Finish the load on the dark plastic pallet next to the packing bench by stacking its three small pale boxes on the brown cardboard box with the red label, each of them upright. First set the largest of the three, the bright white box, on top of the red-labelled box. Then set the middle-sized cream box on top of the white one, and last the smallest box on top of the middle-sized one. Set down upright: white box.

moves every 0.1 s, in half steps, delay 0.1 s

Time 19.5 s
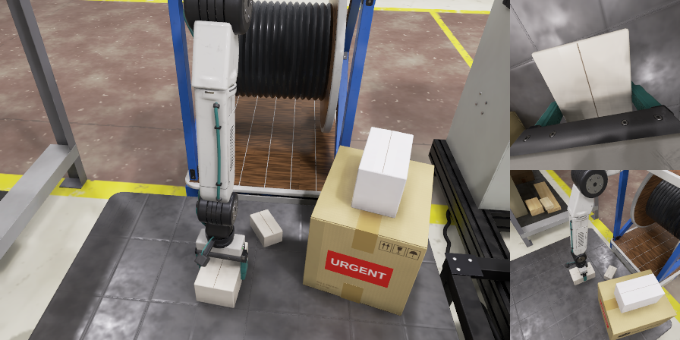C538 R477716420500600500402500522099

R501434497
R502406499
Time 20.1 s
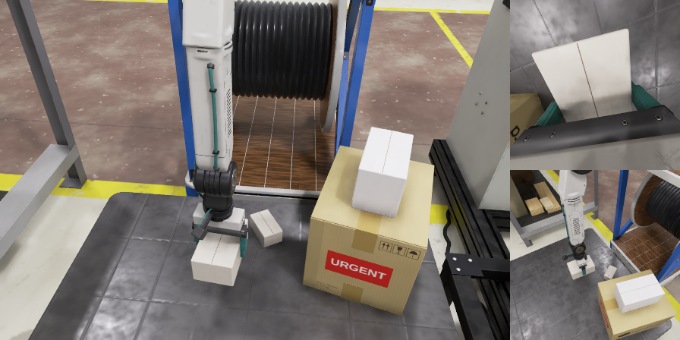C538 R477692420500600499402500522099

hold
hold
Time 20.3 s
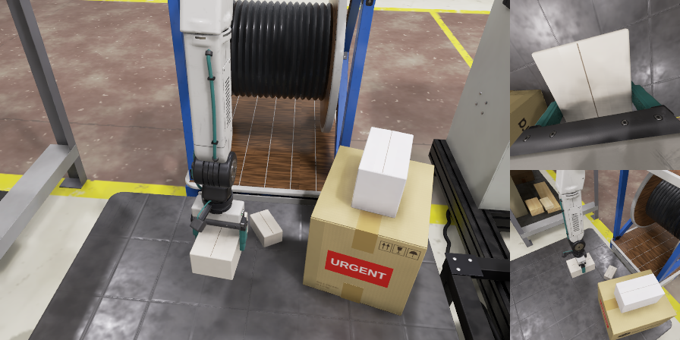C538 R477688420500600500402500522099

R513478503
R528456506
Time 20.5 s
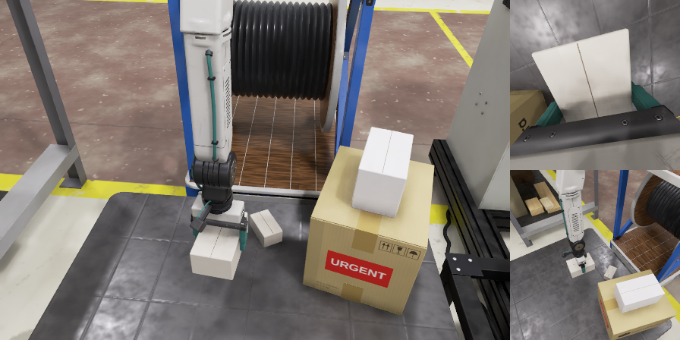C538 R477688420500600500402500522099

R542434508
R553420511500502500500
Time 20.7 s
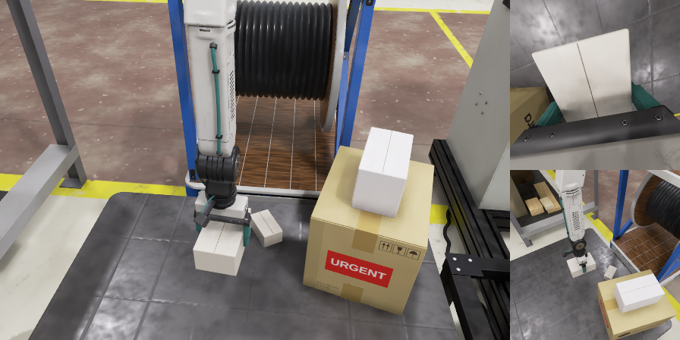C538 R480683421500600500402500522099

R560412512500504500500
R560412512502504499500
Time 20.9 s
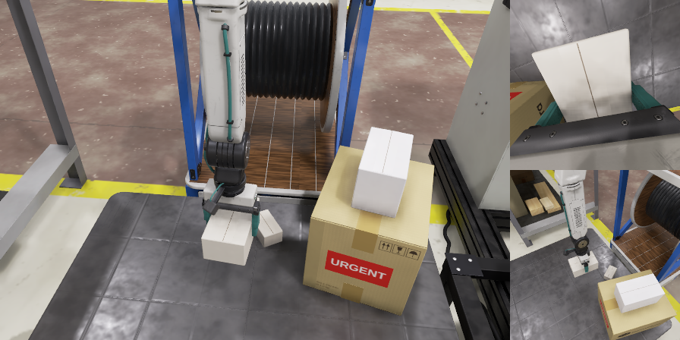C538 R486675422500600499402500522099

R562412511502504499500
R564412510502504499500
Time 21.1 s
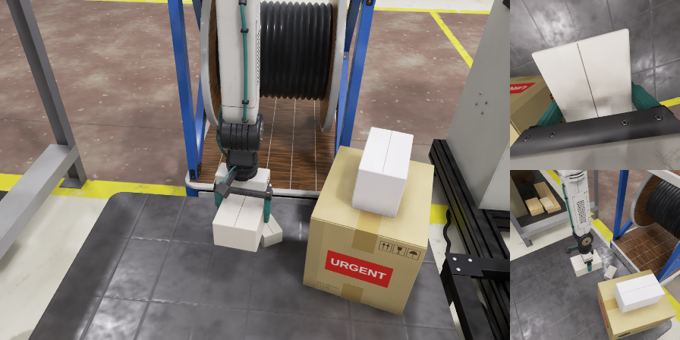C538 R494662424500600500403500524099

R565412509500504500500
R566414511500504500500
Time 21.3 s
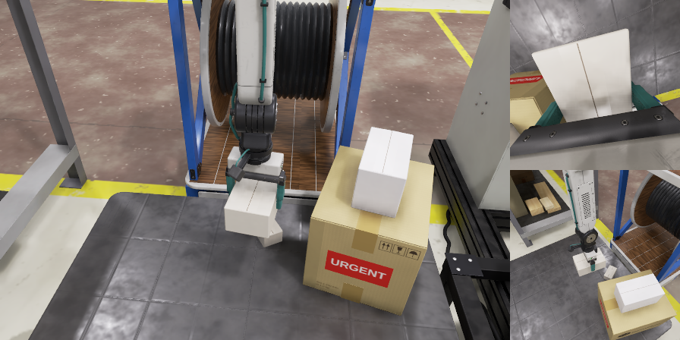C538 R500655425500600500403500525099

R566414511502504499500
R566416511502506499500
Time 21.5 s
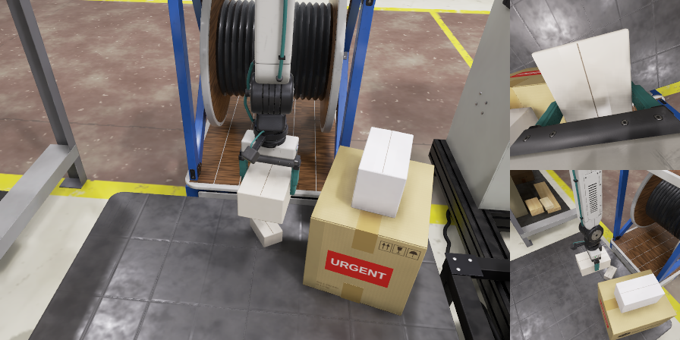C538 R507645426500600500404500527099

R569418512
R573420514500504500500
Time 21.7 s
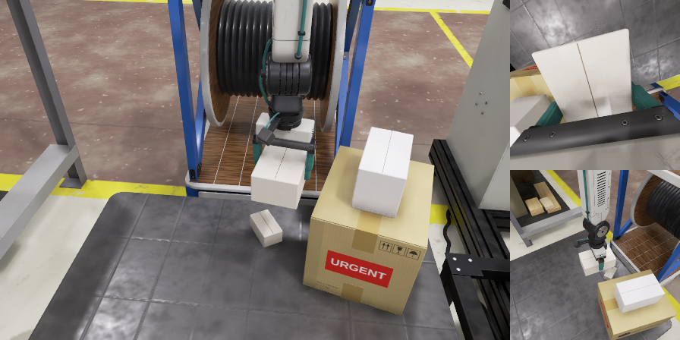C538 R517634428500600500404500530099

R576424513500504500500
R581428513500504500500
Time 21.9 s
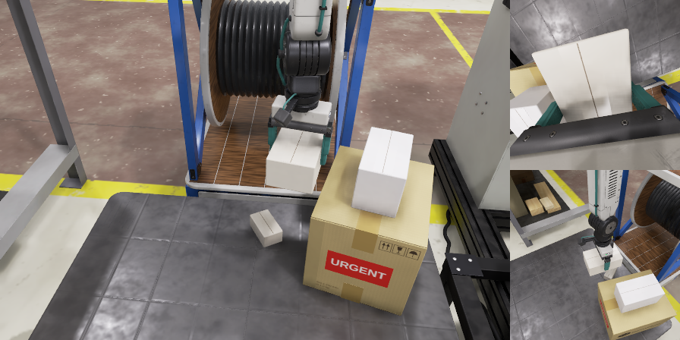C538 R523627430500600500405500531099

R584434515501504502500
R589442515501504502500
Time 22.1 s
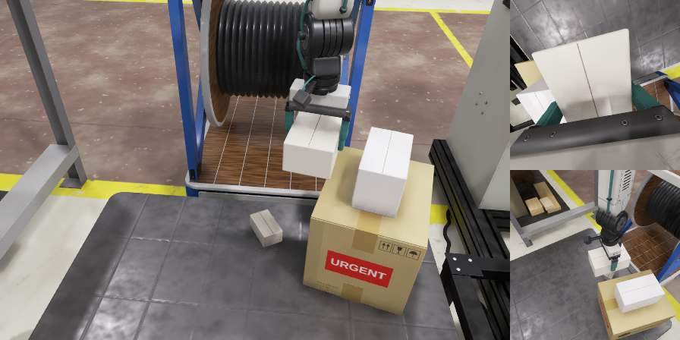C538 R532619431500600500405500532099

R596458516500506500500
R601474518
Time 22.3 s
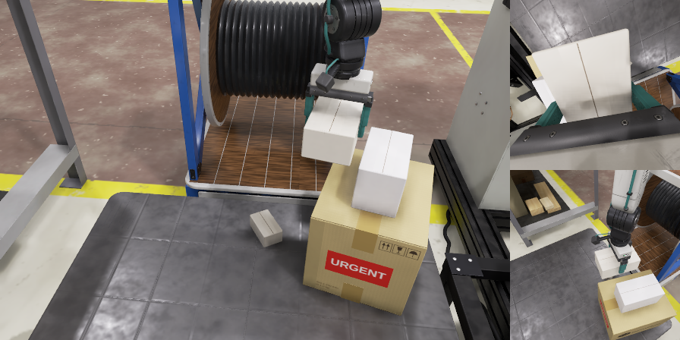C538 R544611434499600500406499534099

R604492519501504497500
R600508520
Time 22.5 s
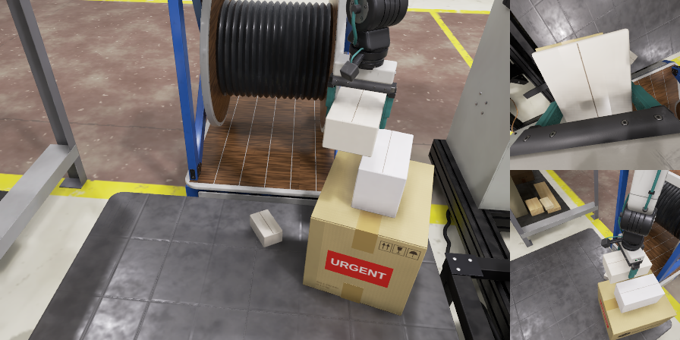C538 R553610435499600500407499536099

R582530516500502500500
R559550510
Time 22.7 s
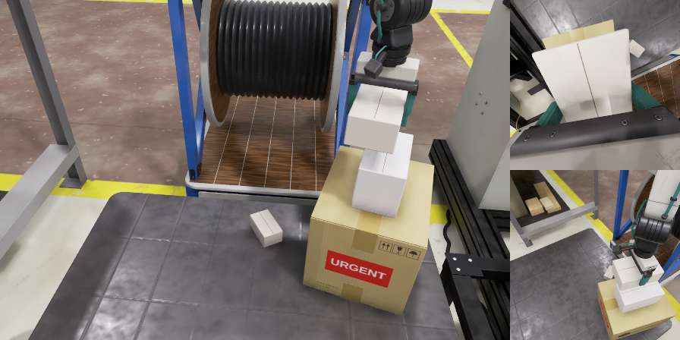C538 R564610438500600500407500537099

R530556502
R509548500
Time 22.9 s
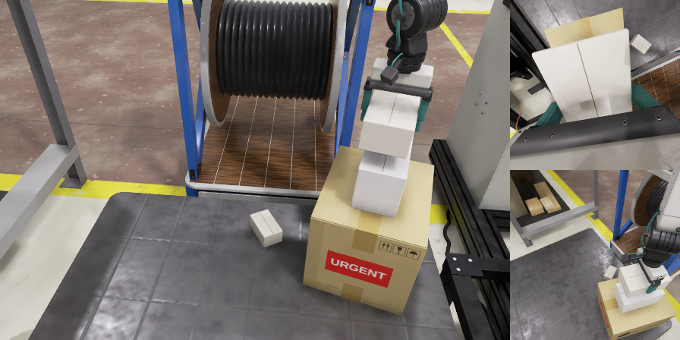C538 R571616439499600500407499538099

R500534500
R499522498
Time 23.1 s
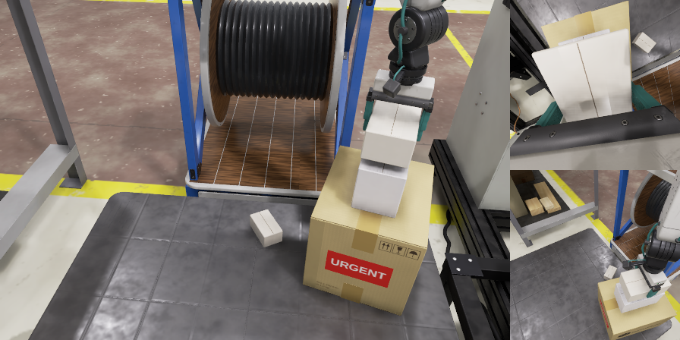C538 R572622439500600500407500538099

R499510498
hold
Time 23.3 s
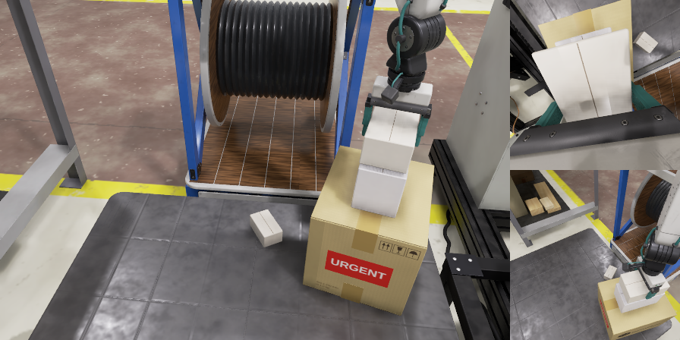C538 R572624439500600500407500538099

hold
R500502500500500500511
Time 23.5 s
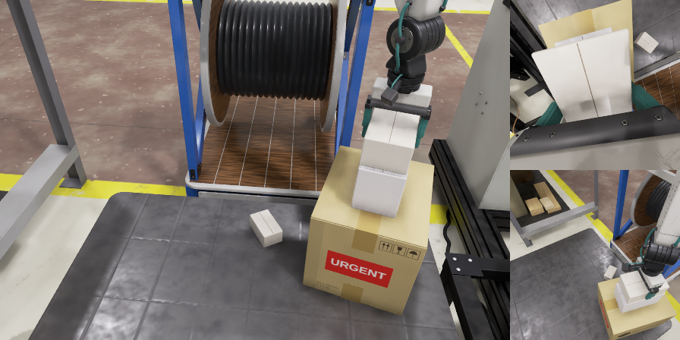C538 R572625439500600500407500538099

hold
hold
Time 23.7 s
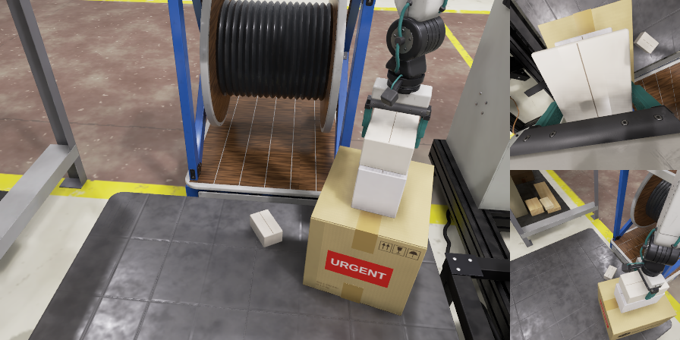C538 R572625439500600500407500538099

hold
hold
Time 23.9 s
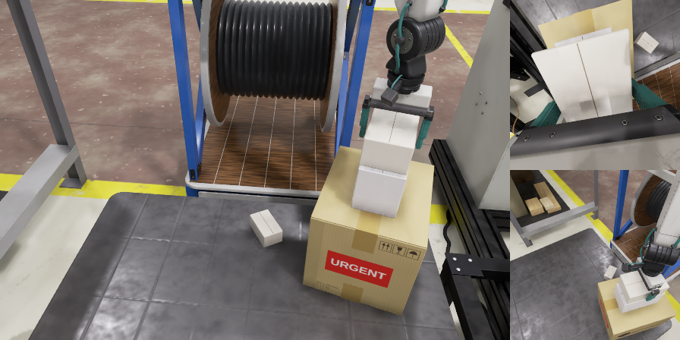C538 R572625439500600500407500538110

hold
R498476501
R499452503
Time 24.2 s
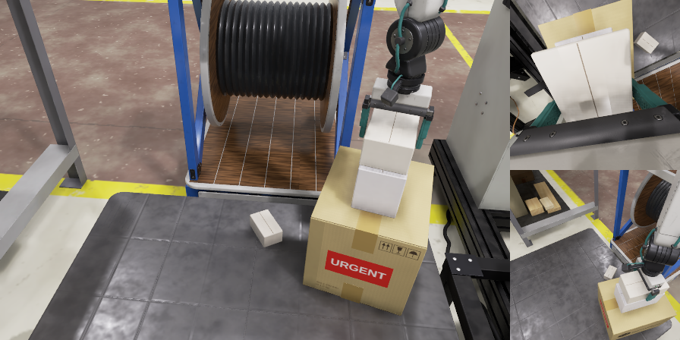C538 R572624439500600500407500538110

R498436501
R493430504
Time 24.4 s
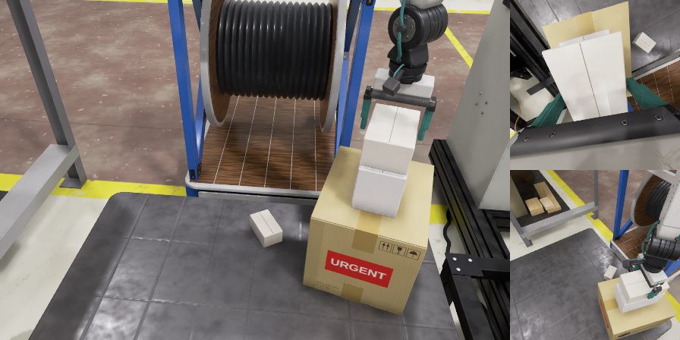C538 R572618439500600500407500538110

R468438512500498500500
R440452519500496500500
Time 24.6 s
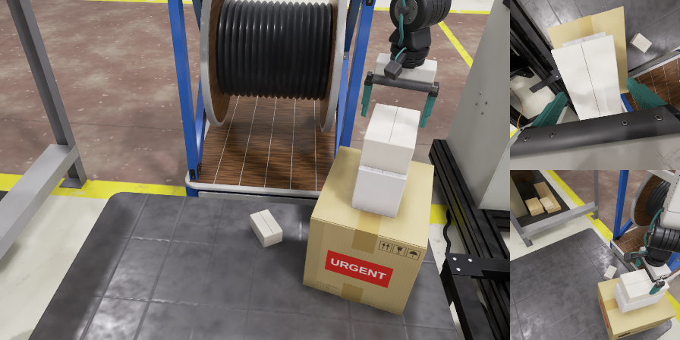C538 R569609440500600500407500537110

R422462527500492500500
R411470532500488500500
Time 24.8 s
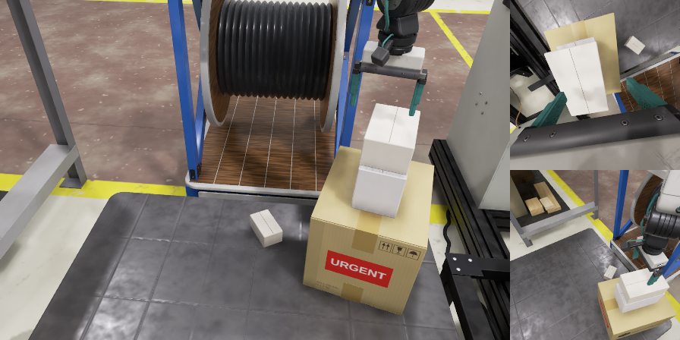C538 R563605442500600500406500535110

R406494532501484502500
R410520530501482502500
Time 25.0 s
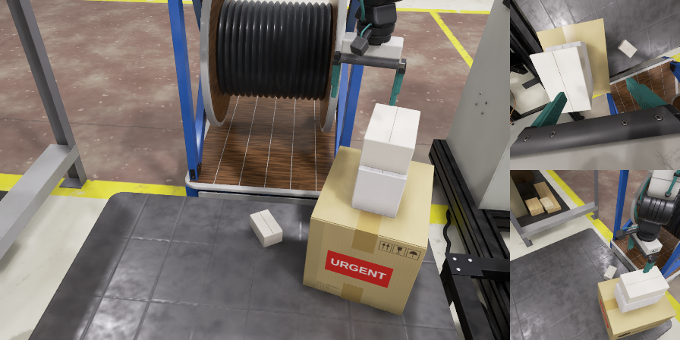C538 R550603447500600500404500528110

R420546528500480500500
R430564525500480500500
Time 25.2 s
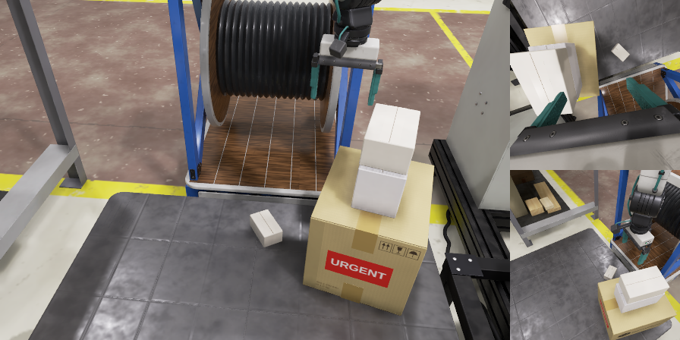C538 R542606449500600500403500523110

R439578522501480502500
R447586518500480500500
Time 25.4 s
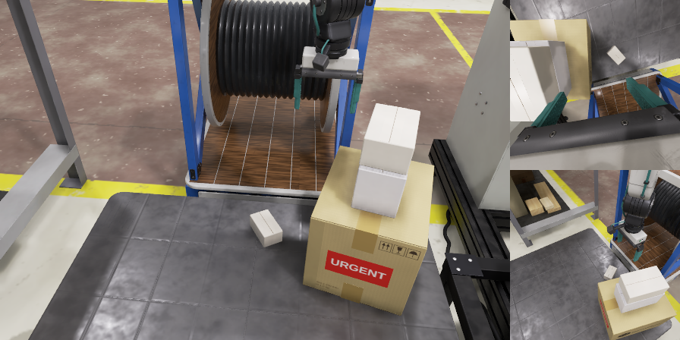C538 R535614452500600500401500515110

R451592518500480500500
R455592517500478500500
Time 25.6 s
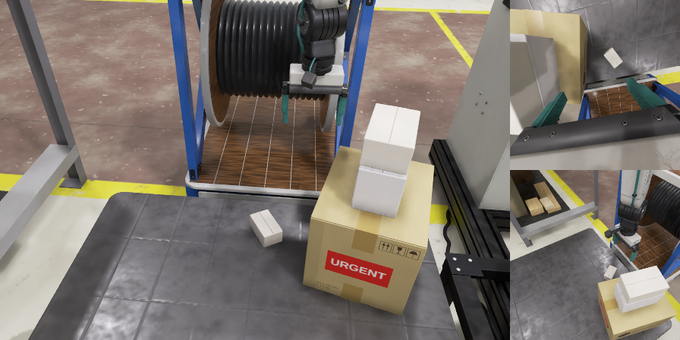C538 R529624454501600500400501507110

R457592513498478501500
R462594513498480501500
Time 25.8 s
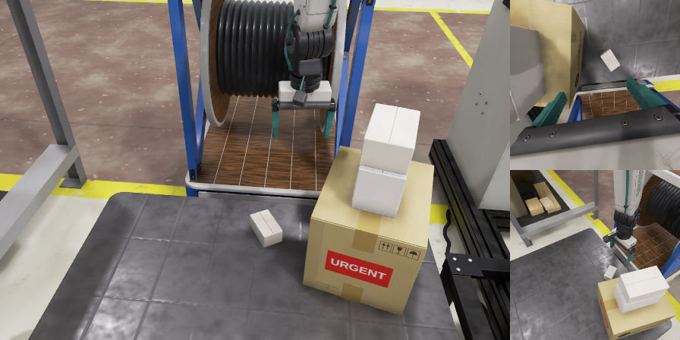C538 R523638456500600500400500496110

R463596512500480500500
R463596512500480500500
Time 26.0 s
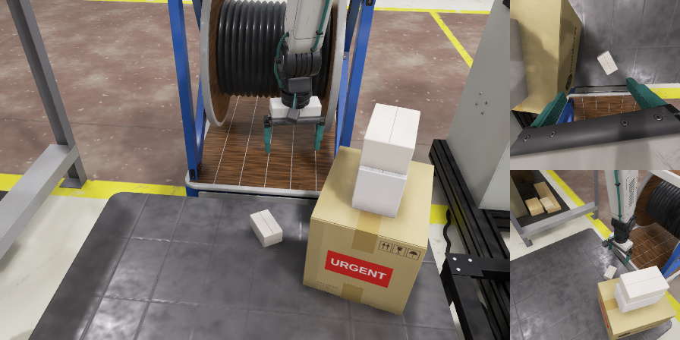C538 R520646457500600500400500490110

R466596513498480501500
R470596511498480501500
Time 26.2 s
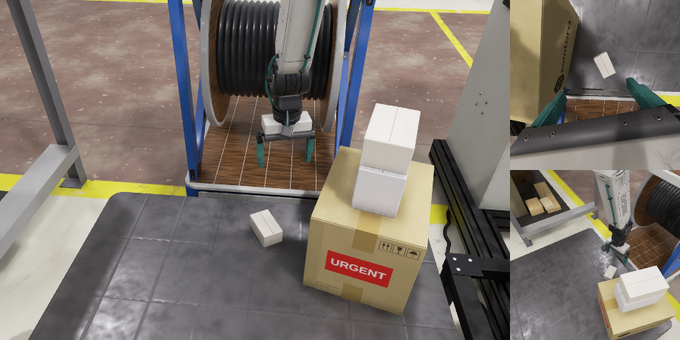C538 R515660459500600500402500481110

R471596508500480500500
R472596507500480500500
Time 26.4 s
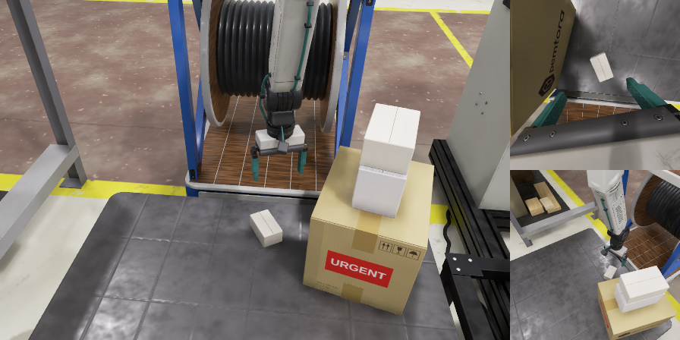C538 R512668459500600500403500475110

R477598507500480500500
R481600507498484501500
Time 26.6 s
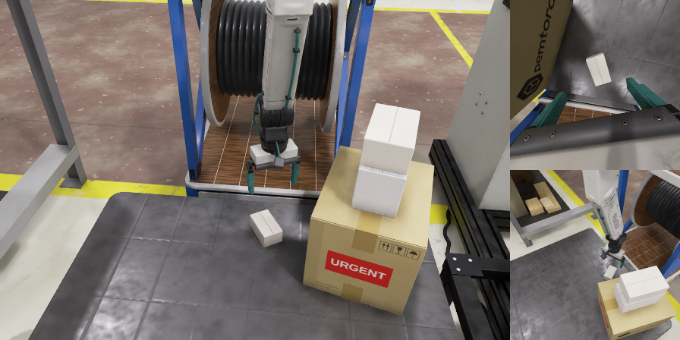C538 R509679460500600500406500467110

R483596506498490501500
R488590506500492500500
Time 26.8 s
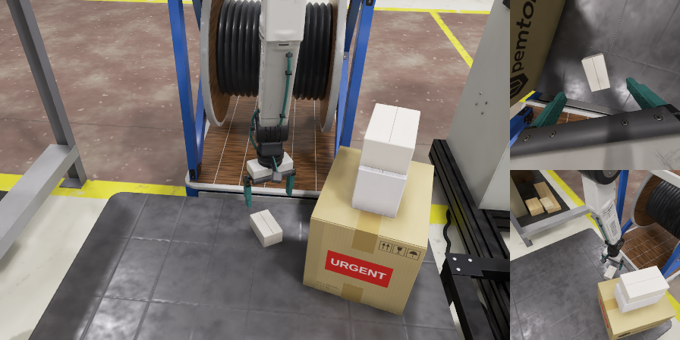C538 R507690461500600500408500462110

R493570504
R496548502
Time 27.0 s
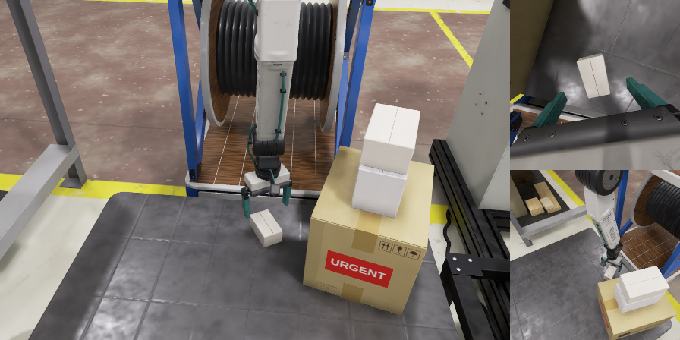C538 R506700462500600501409500459110

R498524501
hold
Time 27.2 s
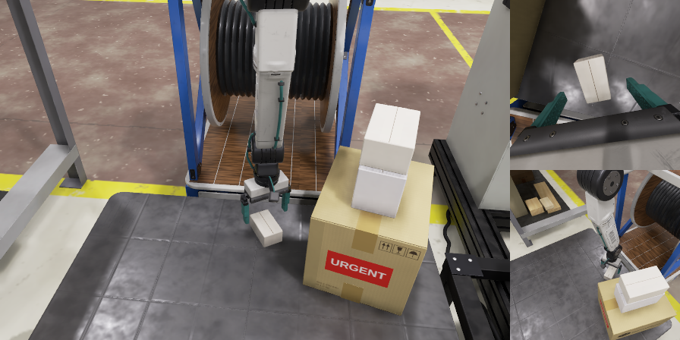C538 R506705462500600500409500459110

hold
hold
R500500500
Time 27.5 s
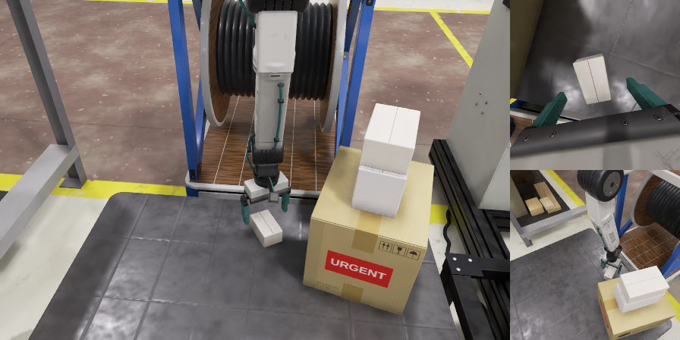C538 R506705462500600500409500459110

R502510499500498500463
R504528500
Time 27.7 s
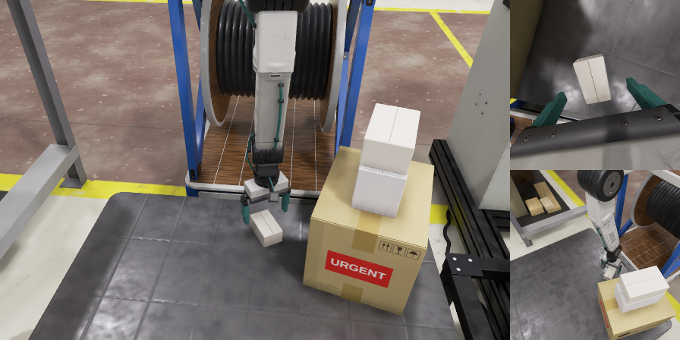C538 R506706462500600500409500459110

R503542501
R501550502
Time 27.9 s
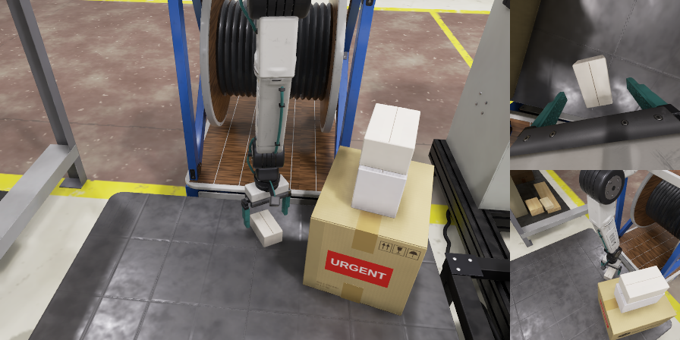C538 R506709462500600500409500459110

R502548499
R502542499
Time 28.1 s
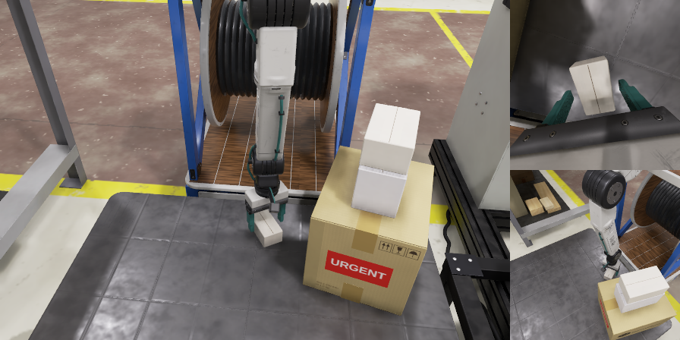C538 R506715462500600500409500459073

R500528500
hold
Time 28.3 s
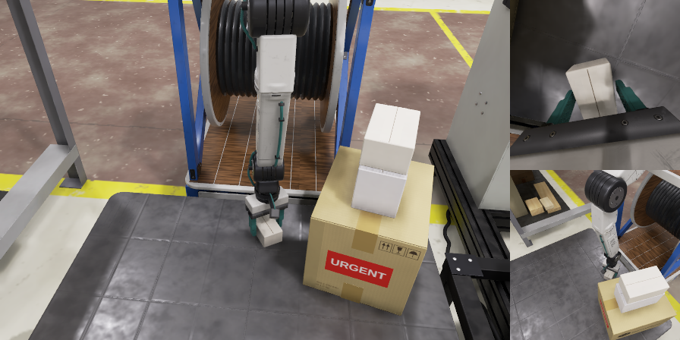C538 R507719462500600500409500459073

hold
hold
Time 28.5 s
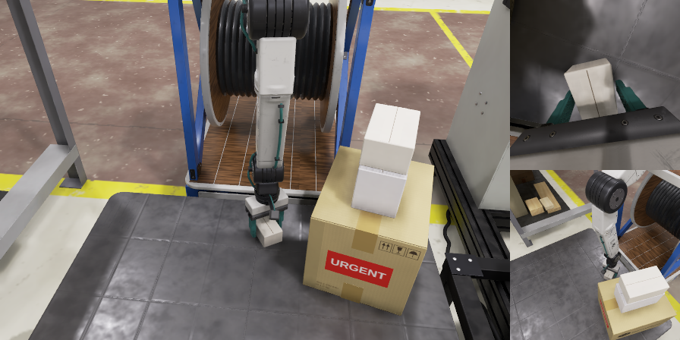C538 R507720462500600500409500459073

hold
R500500500500500500497
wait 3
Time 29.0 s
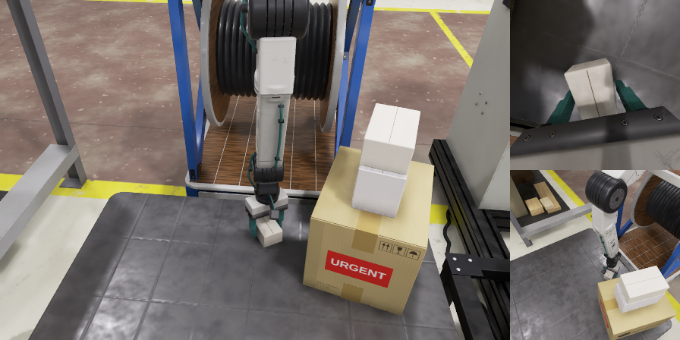C538 R507720462500600500409500459073

hold
R500500500500500500497
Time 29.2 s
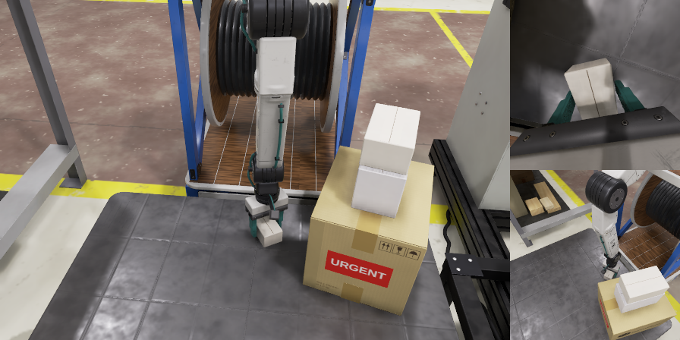C538 R507720462500600500409500459070

hold
R500500500500500500497
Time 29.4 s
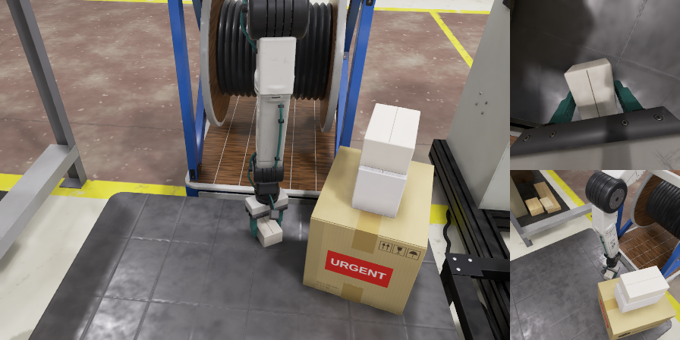C538 R507720462500600500409500459067

hold
R500500500500500500497
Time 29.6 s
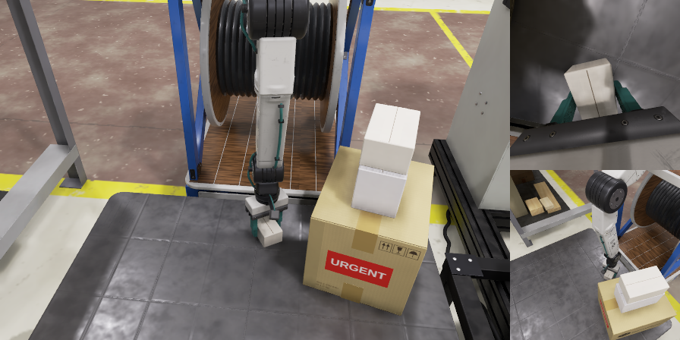C538 R507720462500600500409500459064

hold
R500500500500500500497
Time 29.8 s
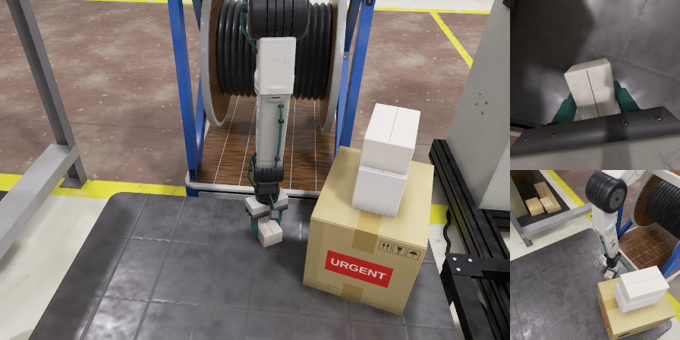C538 R507720462500600500409500459061

hold
R500500500500500500497
R500486500
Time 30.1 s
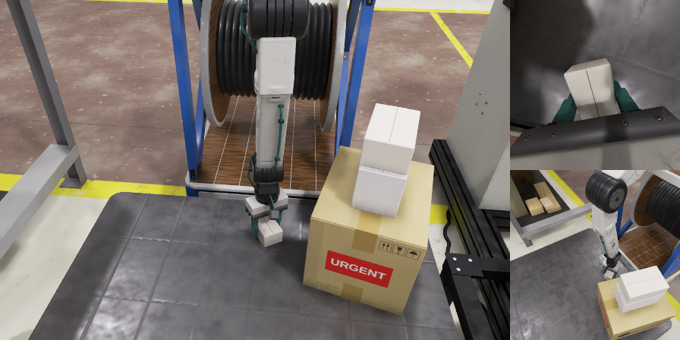C538 R507720462500600500409500459060

R500462500
R499436498
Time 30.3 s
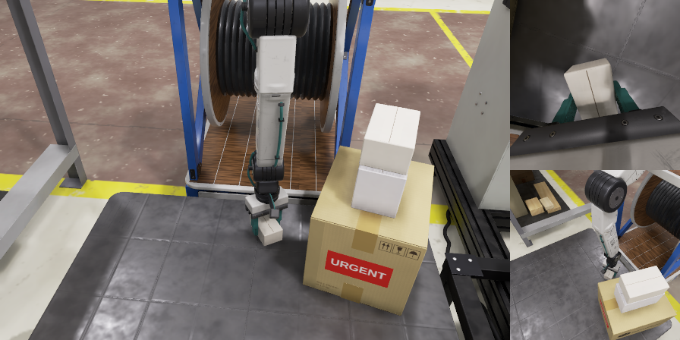C538 R507716462500600500409500459060

R500412500
R500404500
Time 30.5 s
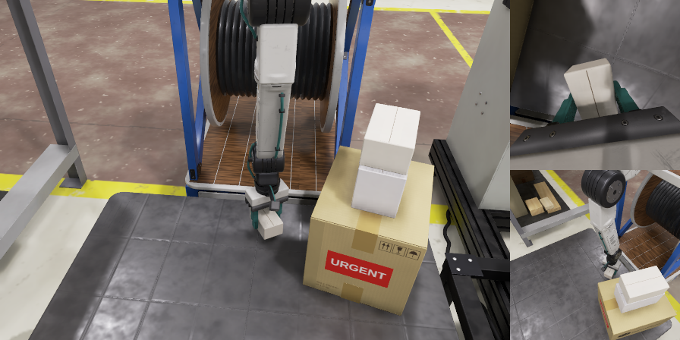C538 R506709462500600500409500459060

R500410500
R500436500
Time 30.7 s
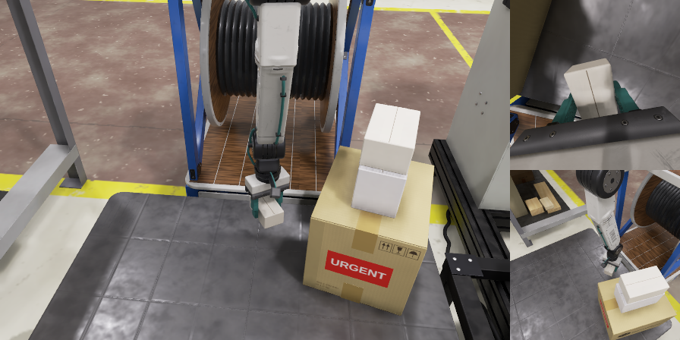C538 R507696461500600500409500459060

R501472502
hold
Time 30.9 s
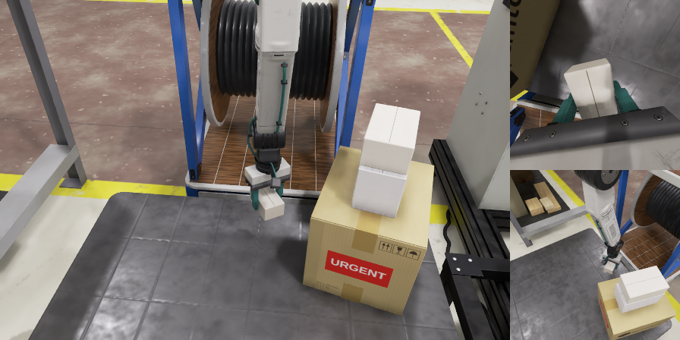C538 R507692461500600500409500459060

R500500500
hold
R500486500
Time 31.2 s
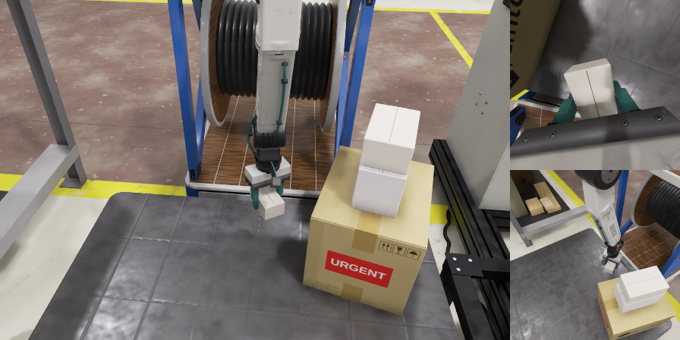C538 R507692462500600500409500459060

R502462499
R507436496500504500500
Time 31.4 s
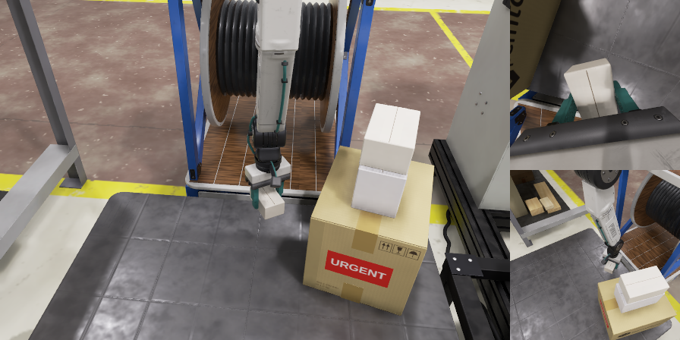C538 R507690462500600500409500459060

R513414495500508500500
R519402493500512500500
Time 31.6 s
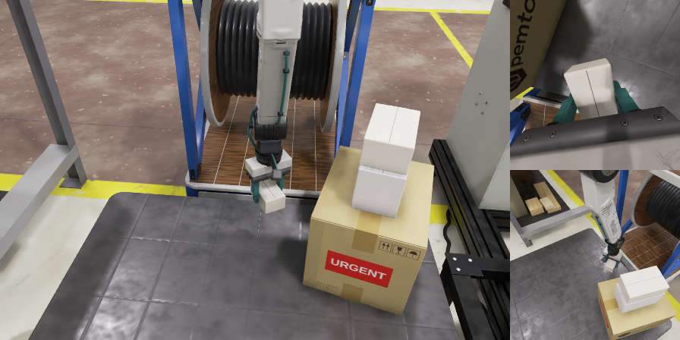C538 R508682461500600500408500461060

R525398492500516500500
R530398489500518500500
